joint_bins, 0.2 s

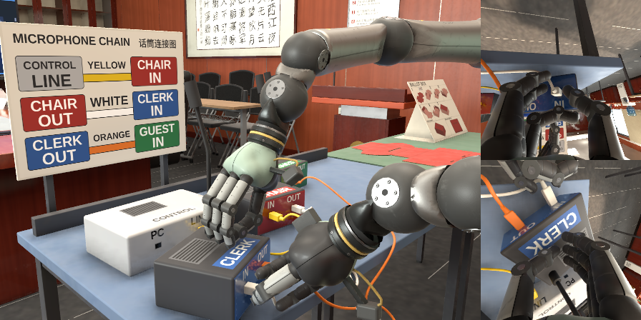R joints 92 3 -104 39 -53 3 105, 815 -39 876, 46 18 -87, 79 37 50, 3, tips 0 -10 144, 23 10 147, 0 10 147, -23 10 147. L joints 53 11 -22 50 -60 -33 -70, 788 62 826, 47 -53 -71, 82 57 12, 24, tips 0 12 145, 23 -24 147, 0 -29 147, -23 19 112. Torso joints 659. Base. Camera 977 561 1135, -28 -93 -22, -96 29 0

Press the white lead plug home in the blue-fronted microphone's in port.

129 128 128 128 127 128 128 37 128 128 128 128 128 128 128 128 128 128 128 128 128 128 128 130 127 127 129 51 128 128 128 128 128 128 128 128 128 128 128 128 128 128 128 128
